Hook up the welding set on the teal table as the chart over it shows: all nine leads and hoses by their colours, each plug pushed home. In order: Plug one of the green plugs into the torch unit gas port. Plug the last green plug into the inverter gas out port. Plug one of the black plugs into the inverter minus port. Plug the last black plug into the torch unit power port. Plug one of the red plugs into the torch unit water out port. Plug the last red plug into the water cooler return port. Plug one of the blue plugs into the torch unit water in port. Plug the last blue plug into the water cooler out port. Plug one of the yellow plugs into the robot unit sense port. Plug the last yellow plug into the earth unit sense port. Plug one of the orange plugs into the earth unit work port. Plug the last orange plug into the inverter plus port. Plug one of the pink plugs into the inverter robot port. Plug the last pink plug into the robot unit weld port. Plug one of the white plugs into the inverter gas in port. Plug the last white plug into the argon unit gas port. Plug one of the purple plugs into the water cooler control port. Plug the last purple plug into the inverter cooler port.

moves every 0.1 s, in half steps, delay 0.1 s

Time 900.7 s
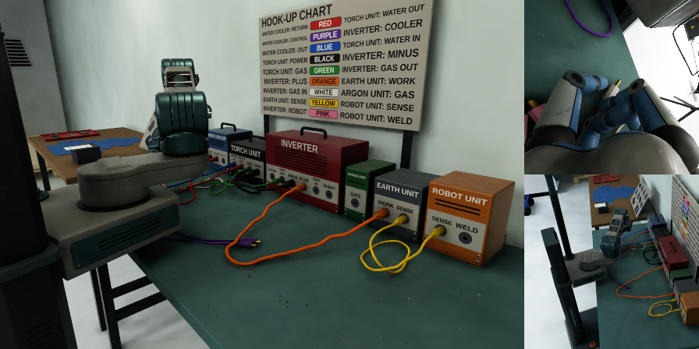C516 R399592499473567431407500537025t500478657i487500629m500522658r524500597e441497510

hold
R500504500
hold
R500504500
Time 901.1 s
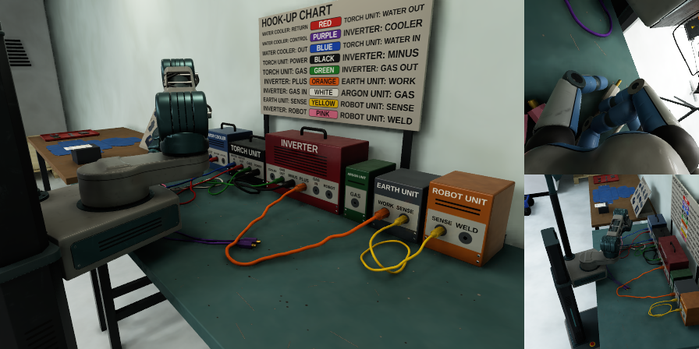C516 R399592499473567431407500537025t500478657i487500629m500522658r524500597e441497510

hold
hold
Rt500508500m500495500
Rm500490497
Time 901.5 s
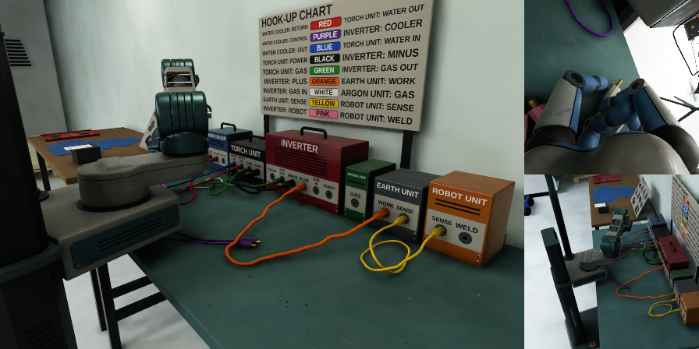C516 R399592499473567431407500537025t500478658i487500628m500522658r524500597e441498510

Rt500508500m500491497
Rt500508499
Rt500508499
Rt500509498
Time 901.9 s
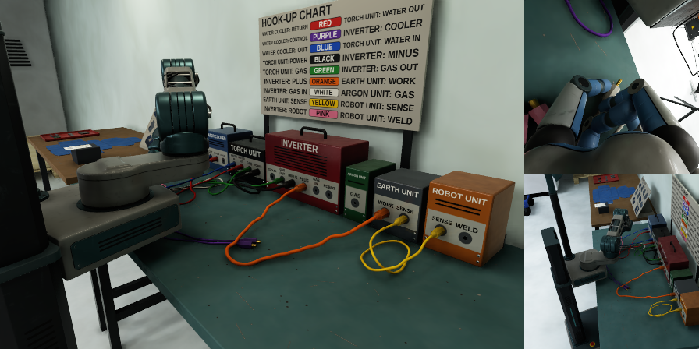C516 R399592499473567431407501537013t500487659i487500629m500518657r524500597e441498510

Rt500508496
Rt500506495
Rt500501497
hold
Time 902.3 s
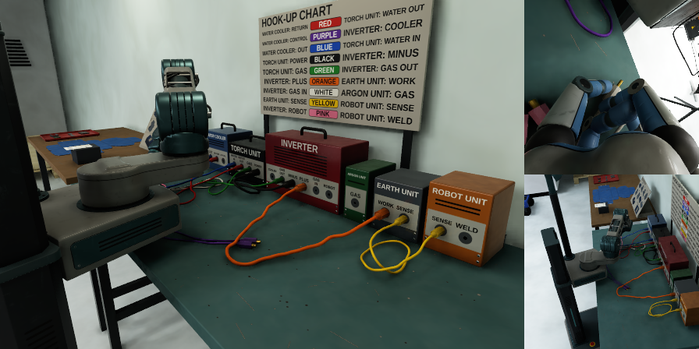C516 R399592499473567431407500537013t500487657i487500628m500519657r524500597e441498510

Rt500498500
hold
Rm500495498
Rt500501500m500489495
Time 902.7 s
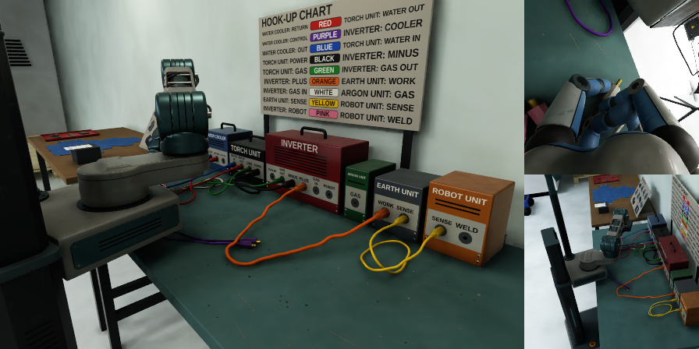C516 R399592499473567431407500537014t500485658i487500628m500518657r524500597e441498510

Rt500503500
Rt500504500
Rt500505500
Rt500506498
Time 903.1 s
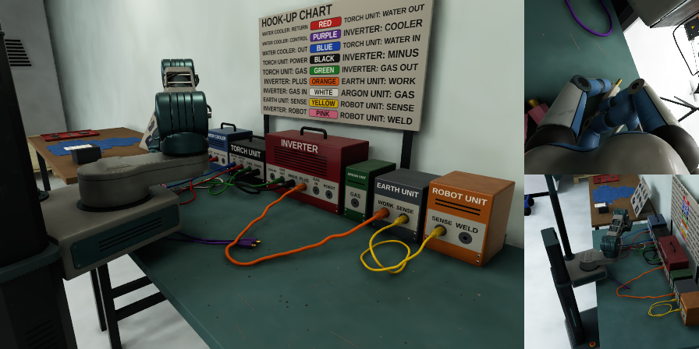C516 R399592499473567431407500537012t500485659i487500629m500517657r524500597e441498510

Rt500506497
hold
hold
hold
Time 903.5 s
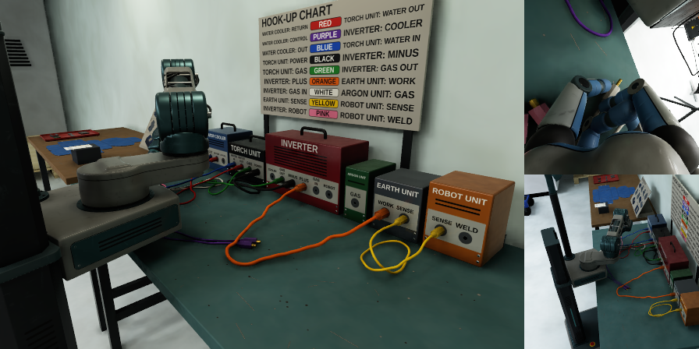C516 R399592499473567431407501536012t500486658i487500629m500517657r524500597e441498510

hold
R498484496
R498466496500502500500
R499458497506512499500t500501498
R502460497512524496500
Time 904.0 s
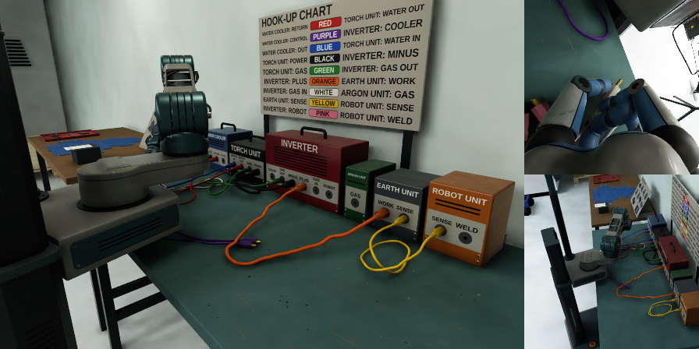C516 R399587499471568433408501540012t500485658i488500629m500516657r523500597e442493507

R504462498516534493500t500502496
R507460500516540489500t500506496
R511458502517544487500t500509496e534440413
R512454503516548486500t500511497
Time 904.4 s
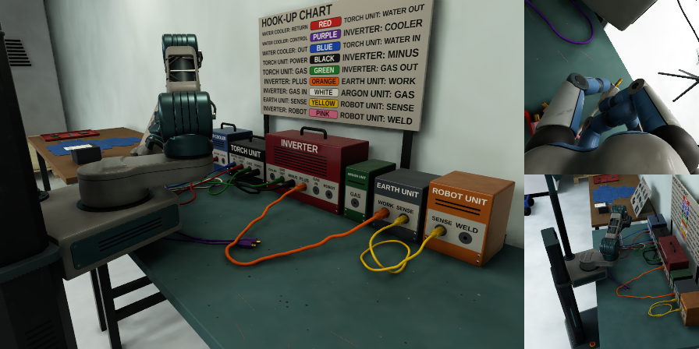C516 R399580499462576448420501560012t500484657i488500629m500515656r523500597e447483496

R517452503514554485500
R519452507513558482500
R524450508512560481500
R526448507509562482500
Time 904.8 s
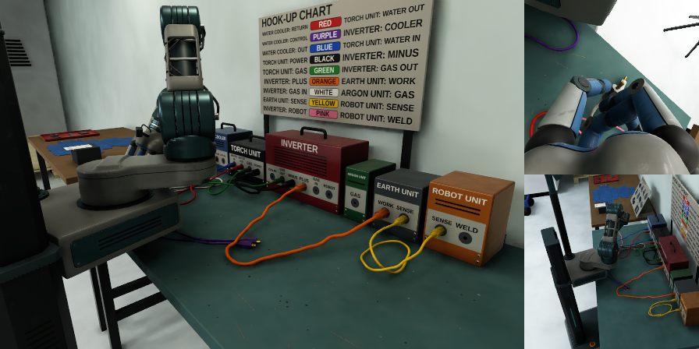C516 R403571501455585473449501586012t500487657i488500629m500517657r523500597e453469476

R530452509507562485500
R530456509503560488500
R532462506500556488500
R532466506499552490500
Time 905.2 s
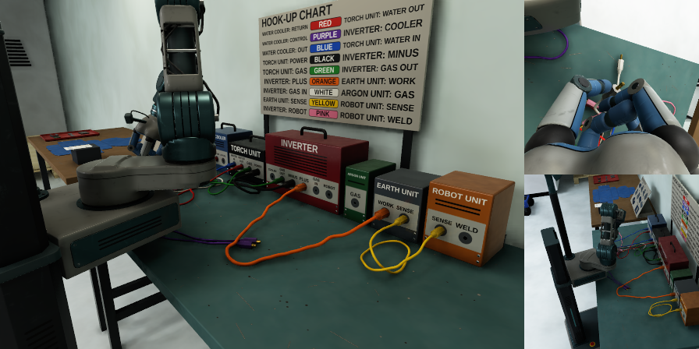C516 R410560503459591498496500600012t500487657i488500629m500518657r523500597e457458453

R531470503500548493500
R531474500500544496500
R534476498499538497500
R538476493498532499500
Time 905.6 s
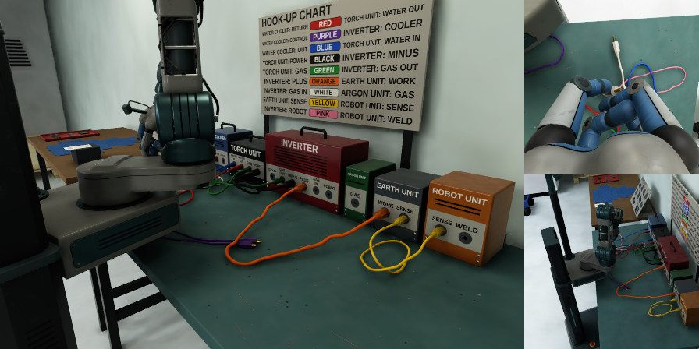C516 R417555504463592511528500596012t500487657i488500629m500518657r523500597e459455441

R548478488498524499500
R555480480499520497500
R551488480498524496500
R542496479498534496500
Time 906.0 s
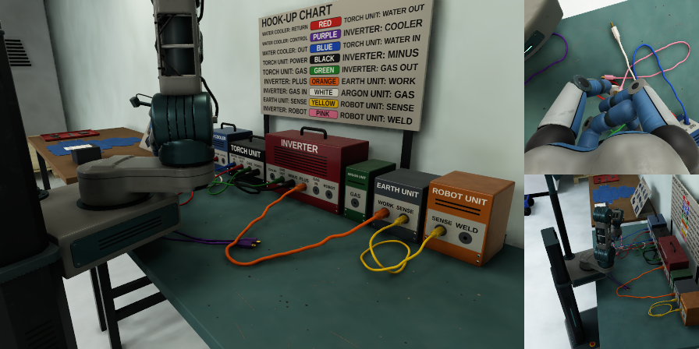C516 R427551501467593516545500589012t500487658i488500629m500518657r523500597e461454430

R538502477498542496500
R540504473496546495500
R544510471496550495500
R545514469496554495500
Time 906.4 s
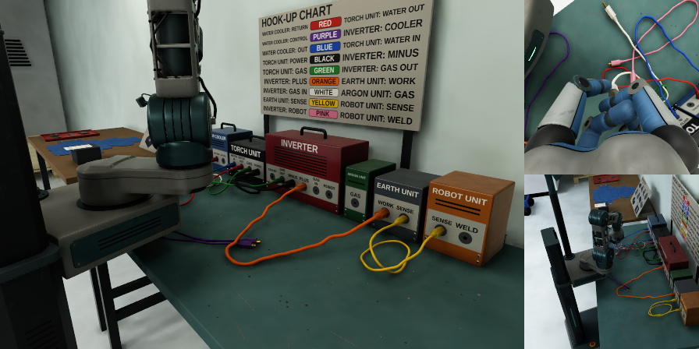C516 R436552496476594524571500570012t500487658i488500629m500518657r523500597e462453420

R546518468495556497500
R546518468495556497500e491504461
R546520472495554497500t500499500e484504469
R542518474495552497500t500498500e484502480
